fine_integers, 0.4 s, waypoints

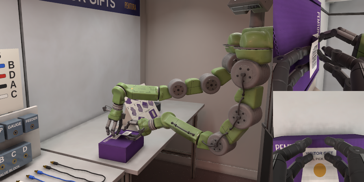R 728 -100 104, 20 -4 -98, -20 -98 0, 23, tips 18 -20 147, 18 20 147, -18 19 147, -18 -20 147. L 641 -83 124, 91 -19 -37, 36 -8 93, 22, tips 18 19 146, 18 -19 146, -18 -19 146, -18 19 146. Base. Camera 304 1286 635, 20 -96 -20, -98 -20 0
72842,-9998,10448,30864,-3137,3248,2344,1828,-1977,14658,1842,1967,14687,-1842,1935,14664,-1842,-1961,14650,64063,-8296,12379,16009,13019,8826,2202,1846,1909,14619,1842,-1893,14620,-1842,-1914,14643,-1842,1860,14611,0,0,0

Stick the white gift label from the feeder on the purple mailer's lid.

72719,-9983,9593,30873,-3147,3245,2347,1828,-2009,14656,1842,1969,14708,-1842,2127,14760,-1842,-2354,14770,63523,-8168,12599,16012,13029,8818,2176,1846,1831,14616,1842,-1867,14609,-1842,-1928,14650,-1842,1872,14606,0,7,1
